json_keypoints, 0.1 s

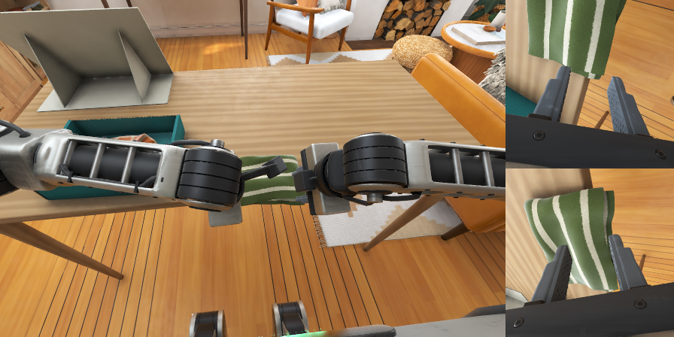R 350 -129 79, 44 15 -88, -89 -3 -45, 40. L 348 16 80, 45 -4 -89, -89 -3 -45, 40. Base. Head -6 53. Camera 114 -7 463, 60 -6 -79, -10 -100 0
{"right": {"points": [296.8, -147.6, 185.4, 376.9, -128.6, 93.0, 323.0, -130.4, 65.7]}, "left": {"points": [294.2, 20.8, 186.7, 321.0, 15.1, 66.1, 374.9, 16.8, 93.0]}, "base": [0.0, 0.0, 0.000], "head": [-0.099, 0.919]}

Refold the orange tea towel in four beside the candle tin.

{"right": {"points": [297.0, -147.8, 187.6, 375.8, -128.7, 94.1, 321.5, -130.3, 67.5]}, "left": {"points": [294.7, 21.5, 189.1, 320.0, 15.9, 68.1, 374.3, 17.7, 94.4]}}
